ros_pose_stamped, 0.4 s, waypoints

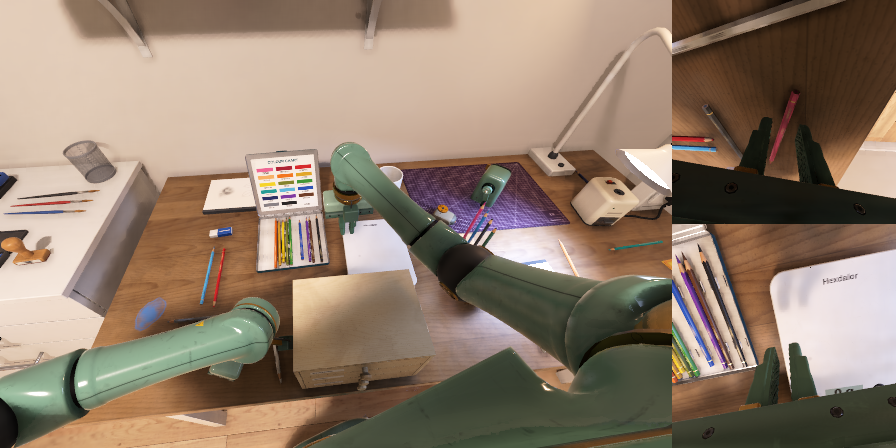R 531 -221 82, 0 0 -100, -24 -97 0, 12. L 367 117 27, 25 38 -89, -83 55 0, 26. Base. Head -22 50. Camera 136 -29 625, 59 -24 -77, -38 -93 0
right_pose: {position: {x: 0.5314, y: -0.2212, z: 0.0819}, orientation: {x: 0.992, y: -0.123, z: 0.001, w: 0.001}}
right_gripper: {position: 0.0124}
left_pose: {position: {x: 0.3671, y: 0.1172, z: 0.0269}, orientation: {x: -0.460, y: 0.856, z: 0.112, w: 0.207}}
left_gripper: {position: 0.0264}
base: {forward: 0.0000, left: 0.0000, turn_left: 0.000}
head: {pan: -0.387, tilt: 0.873}

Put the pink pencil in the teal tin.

right_pose: {position: {x: 0.5313, y: -0.2210, z: 0.0817}, orientation: {x: 0.992, y: -0.123, z: 0.001, w: 0.001}}
left_pose: {position: {x: 0.3658, y: 0.1165, z: 0.0170}, orientation: {x: -0.459, y: 0.857, z: 0.110, w: 0.207}}
base: {forward: 0.0001, left: 0.0001, turn_left: 0.000}
